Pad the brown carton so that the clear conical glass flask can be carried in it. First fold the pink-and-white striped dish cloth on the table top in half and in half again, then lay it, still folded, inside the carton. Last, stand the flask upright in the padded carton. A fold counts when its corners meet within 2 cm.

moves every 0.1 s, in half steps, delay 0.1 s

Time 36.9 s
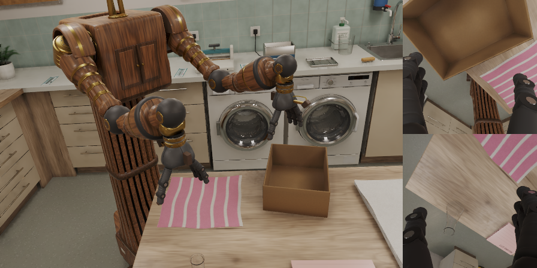C528 R472647439500600500576500565126t500425645i523574647m500574647r477574647e419618500 L562647517500600500424500435126t500576645i523426647m500426647r477426647e509618578

hold
Rr500503499 L500498500
Rr500511495
R499498502r500517491
Rr500521487
Rr500517489
R500498500r500511492
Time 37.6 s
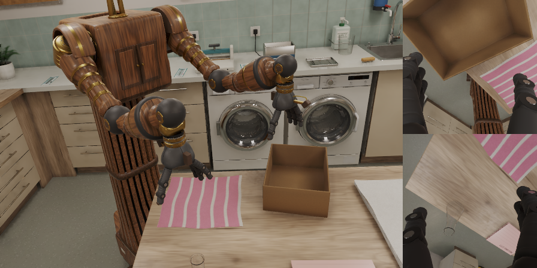C528 R472647439500600500576500565126t500425645i523574647m500574647r477595635e419618500 L562647516500600500424500435126t500576645i523426647m500426647r477426647e509618578

Rr500508494
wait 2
Lr500498499
Lr500490495
Lr500486493
Lr500480489
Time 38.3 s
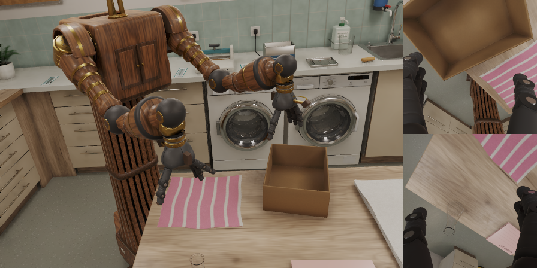C528 R472647439500600500576500565126t500424645i523574647m500574647r477603629e419618500 L562647516500600500424500435126t500576645i523426647m500426647r477421644e509618578

Lr500485491
Lr500487491
Lr500491493
hold
Rt500501500i500499500m500499500 Lt500499500i500501500m500501500r500497497
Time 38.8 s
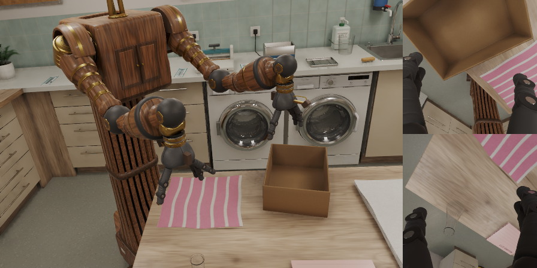C528 R472647439500600500576500565126t500424645i523574647m500574647r477603629e419618500 L562647516500600500424500435126t500576645i523426647m500426647r477401632e509618578

R498502508493504491500t500509500i500491500m500491500 L494502499495506497500t500491500i500509500m500509500
R492506518484510479500t500512500i500488500m500488500 L487506499487514490500t500488500i500512500m500512500
R485512533486518473500t500511500i500489500m500489500 L476512497486522489500t500489500i500511500m500511500
R480514546492526474500t500509499i500490499m500490499 L466514494488532493500t500491500i500511500m500511500
R477520554500532477500t500507499i500489499m500489499 L462518489493542496500t500493500i500511500m500511500
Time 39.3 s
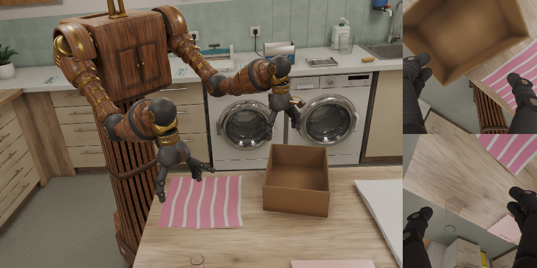C528 R471649444515598490582493557107t500436646i523561647m500561647r477603629e411633509 L558649515505599491416500446108t500564645i523439647m500439647r477401632e504626581

R478524561508536479500t500506500i500489500m500489500 L460524486498548499500t500494500i500511500m500511500
R479526564511538481500t500506500i500488500m500488500 L458526485500550500500t500494500i500511500m500511500
R477528566514540485500t500507500i500487500m500487500 L456524484502550501500t500493499i500511500m500511500
R476526567515540486500t500508500i500488500m500488500 L455522485502550501500t500492499i500511500m500511500
R475526569517538487500t500509500i500488500m500488500 L456522488502550501500t500491499i500511500m500511500
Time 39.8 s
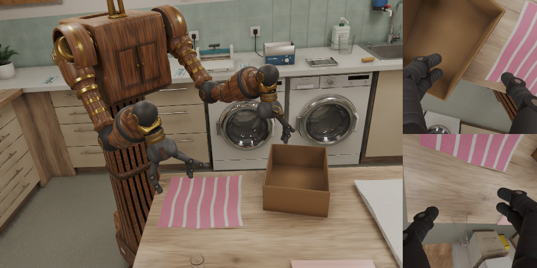C528 R465655460528595489593476527084t500444645i523545647m500545647r477603629e402646521 L548655511502599488401500485085t500556646i523453647m500453647r477401632e497630580

R476526567518538490500t500510500i500488500m500488500 L455522485503550502500t500491500i500512500m500512500
R477526566518540492500t500510500i500488500m500488500 L456524484503548502500t500490500i500512500m500512500
R479528559520540493500t500510500i500495500m500495500 L458526485502548504500t500490500i500511500m500511500
R482530554523538497500t500510500i500495500m500495500 L461528487501550505500t500490500i500506500m500506500
R483532548524538498500t500511500i500497500m500497500 L466528487501550505500t500489500i500504500m500504500
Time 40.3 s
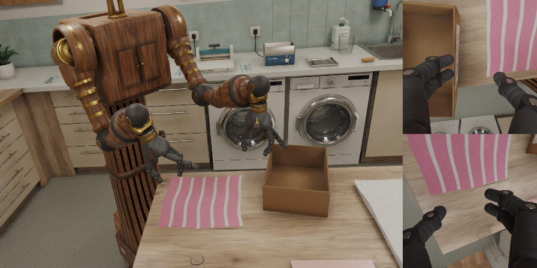C528 R458663480534594493592465481054t500458645i523529647m500529647r477603629e393656540 L534663507494599492407497537053t500542645i523471647m500471647r477401632e489632577

R486534543524538498500t500512500i500497500m500497500 L469532489499550506500t500488500
R487534539524538498500t500502500i500499500m500499500 L474532489496550507500t500495500
R487534534523540500500t500508498i500492498m500492498r500498502 L476534490496548507500t500493498i500507498m500507498r500498498
R488536532523540500500t500504499i500499500m500499500r500499500 L476536493494548506500t500496500i500501500m500501500r500496497
R490536533523538497500t500509498i500495499m500495499r500499501 L476538493493550508500t500493499i500504499m500504499r500497497
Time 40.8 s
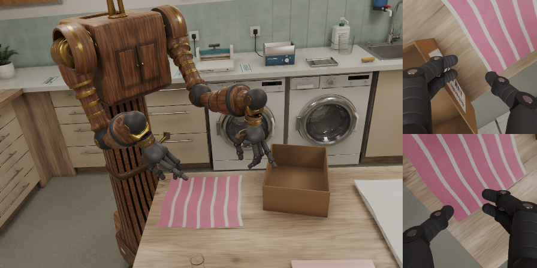C528 R455673491535594502576473441037t500468645i523523646m500523646r477602630e386659550 L526672504484599496436493576037t500531645i523477646m500477646r477402633e487632576

R488536532521538496500t500517495i500490497m500490497r500497502 L477536491493550508500t500485496i500509497m500509497r500499499
R487536534521540496500t500501500i500501500m500501500r500502498 L477534491493548508500t500498500i500499500m500499500r500498498
R487536534521540496500t500498501i500505501m500505501 L476536493491548507500i500495501m500495501
R488534532518538497500 L477536491490548508500i500493502m500493502
R490530529516534496500 L479532492491544507500
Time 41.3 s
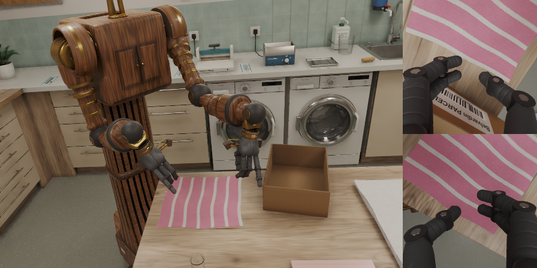C528 R452683500540592507547486413030t500475644i523523646m500523646r477601630e378660560 L520683502476597498479496598030t500525644i523477646m500477646r477398630e487630574

R492526525514528496500t500498501r500501499 L482526494492538505500
R492520518511522497500 L487522495495530504500
R495512513508514498500 L491514495496520502500
R498506508504508500500 L494508499496510502500
hold
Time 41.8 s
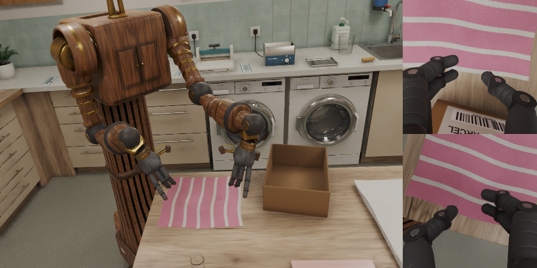C528 R450689506543590508526495404034t500473645i523525646m500525646r477602629e373660566 L516689500471596501508501600034t500526644i523475647m500475647r477398629e488628573

R500500500 L500500500500500500500
L500498500
hold
hold
R497516501501500503500t500499500i500502500m500502500 L500516500501500498500t500502500i500498500m500498500
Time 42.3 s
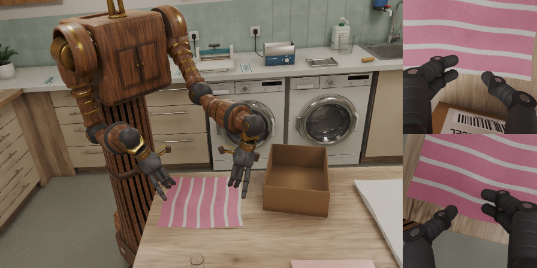C528 R450689506543590507526496403034t500472645i523525646m500525646r477603629e373660566 L515689500471596501509501600034t500526644i523475647m500475647r477398629e488628573

R497534501503500506500 L500534500500500496500
R496548500504500509500 L501548498501500494500
R495554497504500509500 L501556498502500492500
R497550498503500506500 L501548498500500493500
R497538501500500504500 L500538500
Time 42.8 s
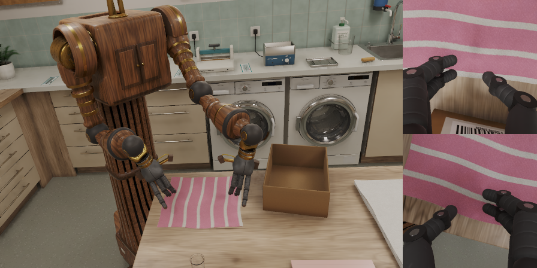C528 R449701506537592510526500403037t500472645i523527646m500527646r477603629e373661565 L516701500476597503509500600037t500528645i523473647m500473647r477398629e488627571

R499528502498500503500 L500528500
R499522502498500503500 L499520502
L500510500
L500506500
R500506500
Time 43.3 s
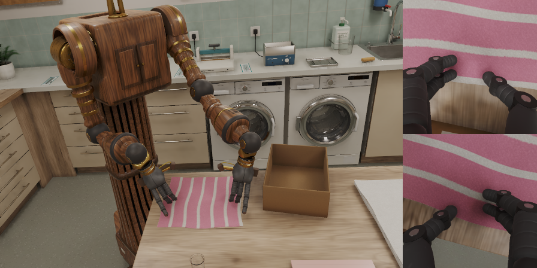C528 R449706506535593510526500403037t500472645i523527646m500527646r477603629e374660566 L516706500477597502509500600038t500528644i523473647m500473646r477398629e490624570

Rm500500501 Lt500500501
Rt500508500i500491500m500491500r500501499 Lt500500501
Rt500516501i500492502m500492502
Ri500492502
Rt500510501i500490500m500500502 Lt500501501
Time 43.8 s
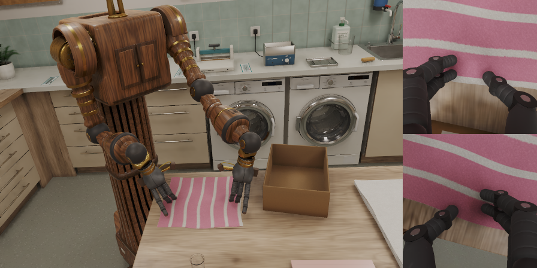C528 R449706506535593510526500403029t500475645i523522647m500523647r477603628e374660566 L516706500477597502509500600037t500528645i523473647m500473646r477398629e490624570

Rt500502501i500490499m500504502
Rt500496502m500507502
Rt500494502m500510502
hold
hold
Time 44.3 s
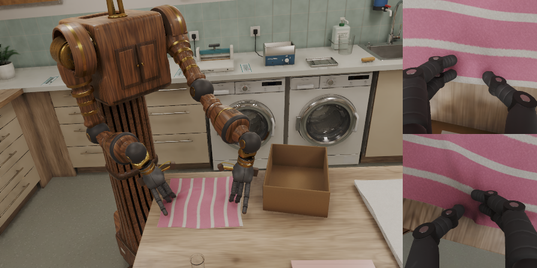C528 R448705506535593509526500403022t500483646i523510647m500523648r477603628e374660566 L516706500477597502509500600037t500528645i523473647m500473646r477398629e490624570

Lt500502500
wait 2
Lt500499500i500509501m500508502r500499499
Lt500484500
Li500509501
Lt500486500i500511499m500508501
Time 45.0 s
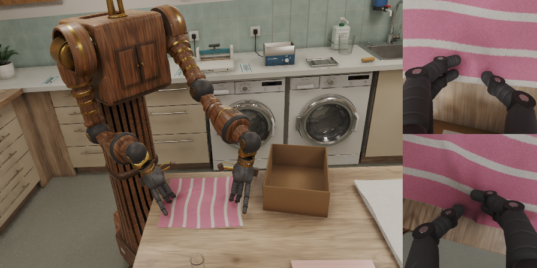C528 R449705506535593509526500403025t500482647i523510647m500525649r477603628e374660566 L516705499477597501509501600025t500519645i523481648m500477648r477397628e490624570

Li500510499m500509501
Li500507499
hold
hold
hold
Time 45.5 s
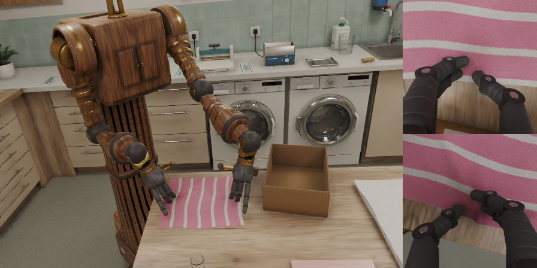C528 R449705506535593509526500403025t500482647i523510647m500525649r477603628e374660566 L516705499477597500509502600013t500512645i523490647m500482650r477397628e490625570

hold
R500508500t500509498i500495500m500489498r500499501 L500508507t500495500i500505500m500513497r500501501
R500506500 L500506507
Rt500510498i500494500 L500504504t500495500i500505500m500512497
R500502500t500508499i500494500m500492499 L499500502t500495500i500506500m500508499
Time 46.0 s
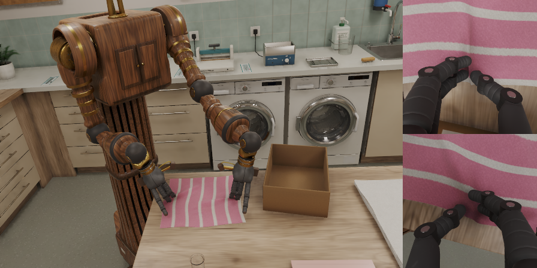C528 R448706506535593510526500403010t500488645i523506647m500516647r477603629e374661566 L516706500477597501509501600000t500509645i523494647m500492647r477397629e489625571

R500500500t500506500i500494500m500494500 Lt500495500i500505500m500507499
R500498500t500505500m500494500 L499498502t500494500i500505500m500503499
R500496500t500506500m500494500 L499496502t500494497i500503498m500507497r500501501
R502494501t500506499m500494499 L498494499t500489495i500506497m500511495r500506505
R502492501m500493499 L498490499t500489495i500506497m500513495
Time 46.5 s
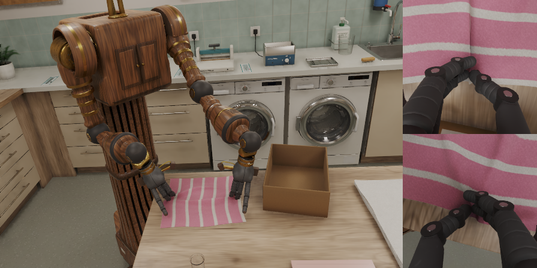C528 R449705506535593510526500403000t500495646i523500647m500509648r477603629e374660566 L516705500477597502509500600000t500507646i523501645m500492649r477399630e489626571

R500490500t500504499m500492499 L500488500r500506505
Lr500506505
Rt500503499m500495498 Lt500492496r500507505
Rt500500499i500504500m500496498 Lt500492496i500501500m500513495r500507505
Lt500491495i500502499m500514494r500507504
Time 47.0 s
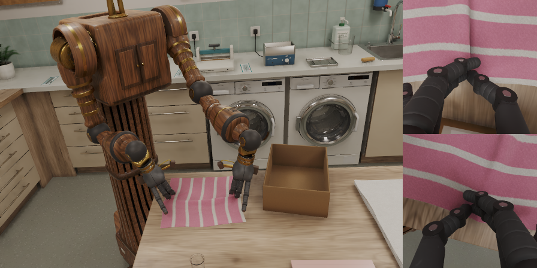C528 R449704506535593510526500403000t500494646i523500647m500508649r477603629e374660566 L516703500477597502509500600000t500503645i523505644m500492649r477409638e488626571

R500498500 Lt500490495i500502499m500515493r500507504
Ri500502500 Lr500506503
Lr500506503
Rt500502499 Lr500506503
Ri500500499m500496498 Lr500506503
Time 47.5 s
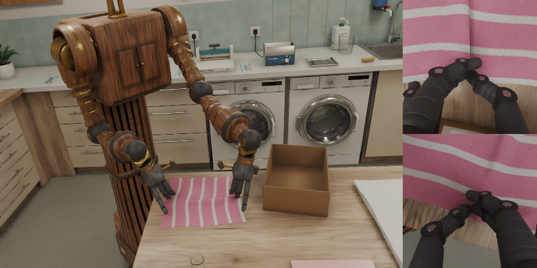C528 R449704506535593510526500403000t500493646i523504647m500508648r477603629e375660566 L516703500477597502509500600000t500503644i523507643m500491649r477417643e488626571

Rr500499501
Rm500495498
Rt500503498i500499500r500498502
Rr500498502
Rr500497502
Rt500504499m500495498r500497502
Rr500497502
Rr500498502
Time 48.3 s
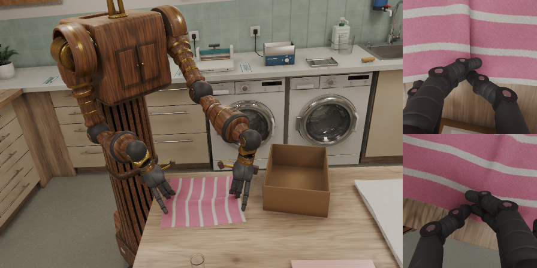C528 R449704506535593510526500403000t500494645i523503646m500507648r477598633e375660566 L516703500477597502509500600000t500503644i523507643m500491649r477422645e488626571

Rt500503499r500499501
Rt500502498m500496498r500501500
hold
Rr500502499
Rt500503498m500495498
Ri500499499r500499500
Rr500499501
Ri500499500r500499501
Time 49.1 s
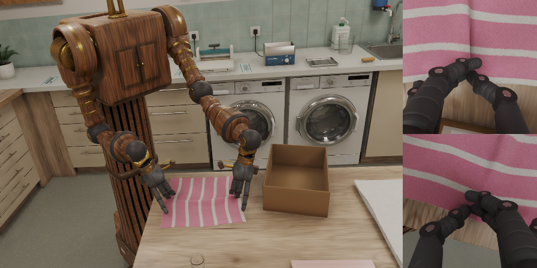C528 R449704506535593510526500403000t500493645i523502646m500507647r477597634e375660566 L516703500477597502509500600000t500503644i523507643m500491649r477422645e488626571

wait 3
Rr500499500
Rm500496499
R500494500501500498500t500496500i500506501m500502500r500502499 L500494500t500499498i500492502m500507496r500494497
R500488500t500484501i500518501m500514500r500506496 L500488500t500515501i500477504m500492498r500486492
R500486500t500477500i500523500m500521499r500507494 L499488502t500522501i500469504m500485498r500482490
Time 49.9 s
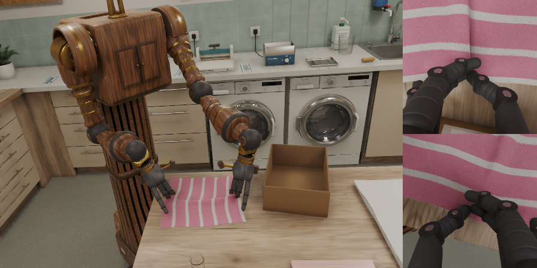C528 R449702506535593510526501403003t500489645i523507647m500510647r477598633e374660565 L516702500477597502509500600000t500506644i523500645m500491648r477417643e488627572

R499488502499500502500i500521500m500519499 L499490502t500521501i500476502m500484499r500484489
R499492502r500503497 L499492502t500517500i500483500m500486499r500487490
Rm500505500 L500496500
Li500495500
Rm500499500 Lm500498500
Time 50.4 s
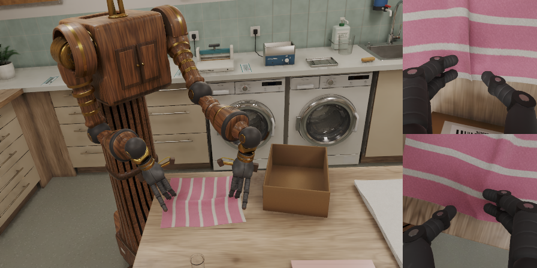C528 R449701506535593509526500403040t500470645i523528647m500529647r477600632e375660566 L516701500477597502509500600037t500528645i523473647m500473646r477398630e488627572

R501500498m500499500r500504496 L500500500t500499500i500500501
R506506494499500497500 L502506508497500501500t500493498i500505499m500504499r500501501
R511512490499502495500 L505512515495500501500t500497500i500503500m500503500r500499500
R510514492499500495500t500501500 L504516514t500492498i500507498m500506499r500502502
R505518496 L500518507t500501501i500500501m500501501r500500499
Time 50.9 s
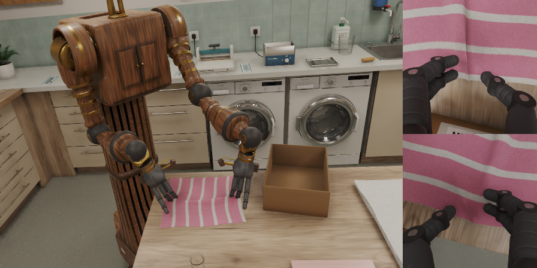C528 R451703504537592509526499403040t500470645i523528647m500528647r477600631e375661564 L516703502476597499509503600031t500525644i523476646m500476646r477397629e487630574

R501520498496500502500 L501518503i500499501
R500516500495500504500 L499516502498500499500i500498501r500497497
R501510503496500502500 L500510500m500499500r500498498
hold
Rt500499501
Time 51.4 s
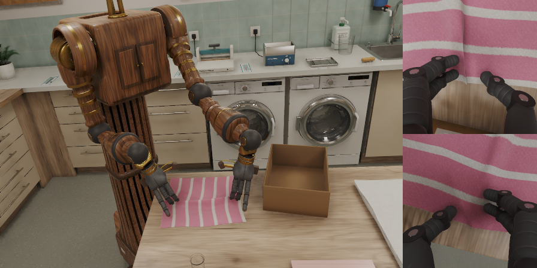C528 R451706504536593506526497403038t500472644i523528647m500528647r477600631e376660566 L516706502477597499509504600031t500525645i523476647m500476647r477401632e488630575

Lt500502501
Rt500497501i500492500m500490500r500505495 Lt500503501r500497498
Rt500506501i500492502m500491501
Rt500515501i500491501m500490500 Lr500496496
Ri500490500m500489499 Lt500503501r500497497
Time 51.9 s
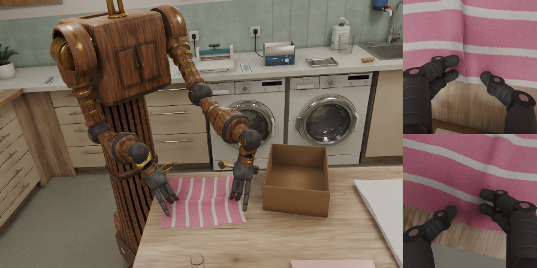C528 R451706504536593507526497403028t500473645i523521648m500520647r477601630e376660566 L516706502477597499509503600032t500525644i523476647m500475647r477400631e488630574

Ri500489499m500488499
Rm500489499 Lt500504501
Ri500495499m500493499
Lt500504501
Lt500504501
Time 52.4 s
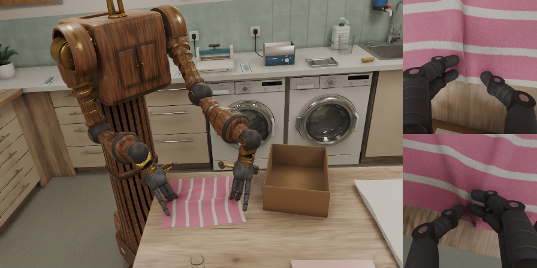C528 R451705504536593507526497403005t500483646i523510647m500506646r477601630e376660566 L516706502477597499509504600032t500525644i523476647m500475647r477398629e488630574

Lt500505501
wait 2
Lt500501501i500510501m500509501r500499499
Lt500484501
Lt500485501i500510500m500510500
L500508500i500509498m500512498
Lm500511498
Li500504499
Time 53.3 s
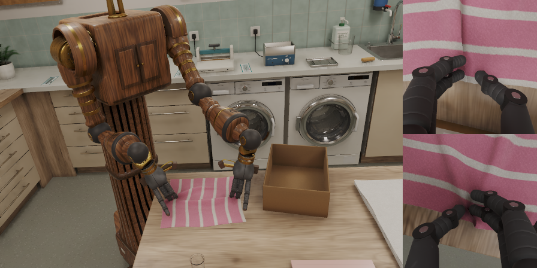C528 R451705504536593507526497403005t500484646i523510647m500506646r477601630e376660566 L517705503477597499509503600008t500514646i523488647m500488647r477397628e488630575

Lm500504499
hold
hold
Ri500509500m500508501
Rm500509500
Ri500509500m500509500
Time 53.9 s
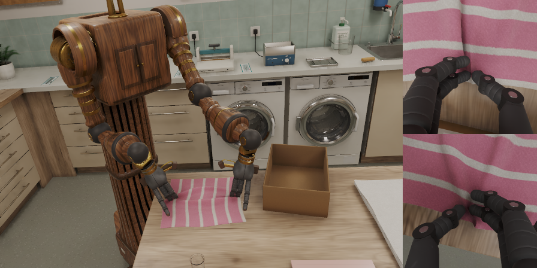C528 R451705504536593507526497403008t500484646i523514646m500509646r477601630e376660566 L517705503477597499509503600000t500512645i523490646m500494645r477397628e488630575

Ri500511500m500510500
Ri500511500m500511501
Ri500509500m500512501
Rm500510500
hold
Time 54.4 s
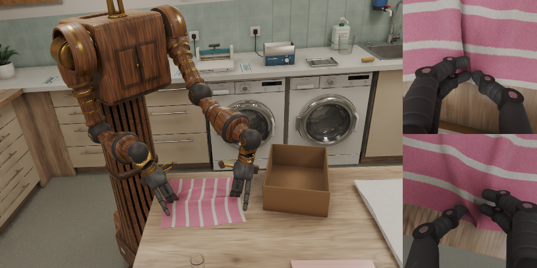C528 R451705504536593507526497403021t500484646i523527647m500523647r477601630e376660566 L517705503477597499509503600000t500512645i523490646m500494645r477397628e488630575

hold
hold
hold
Li500491499m500491500
hold
Li500490500m500490501
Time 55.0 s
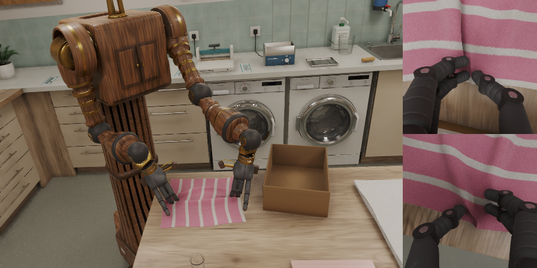C528 R451705504536593507526497403028t500484646i523529647m500529646r477601630e376660566 L517705503477597499509503600004t500512645i523487646m500490645r477397628e488630575

Li500489501m500488501
Li500491501m500488501
hold
hold
hold
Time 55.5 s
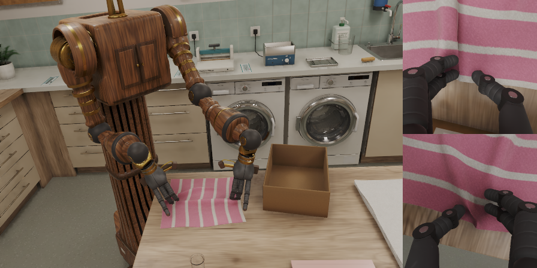C528 R451705504536593507526497403028t500484646i523529647m500529646r477601630e376660566 L517705503477597499509503600020t500512645i523474647m500474647r477397628e488630575

hold
hold
L499490497t500509499i500505500m500505500r500501501
L499470502501500503500t500520499i500499500m500499500
L503464523500500504500t500518499
L504474549t500511500
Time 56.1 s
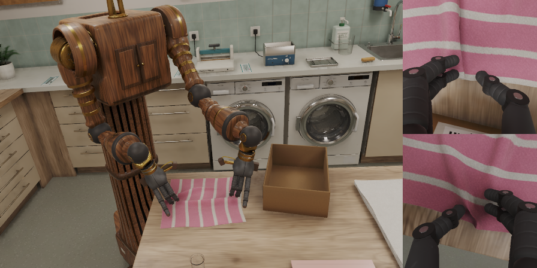C528 R451705504536593507526497403028t500484646i523529647m500529646r477601630e376660566 L516701503475597499509503600028t500522645i523475647m500475647r477397629e487632575

L505488566
L505502570
L503520550503500499500
L503534527
L502534508501502498500
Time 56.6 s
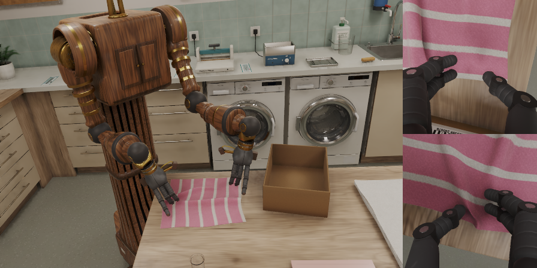C528 R451705504536593507526497403027t500485645i523529647m500529646r477601630e376660566 L518701519475597499509504600038t500529645i523473647m500473647r477398629e481644588

L501530503
L500518512501500498500
L501506522
L500506528
L502506529
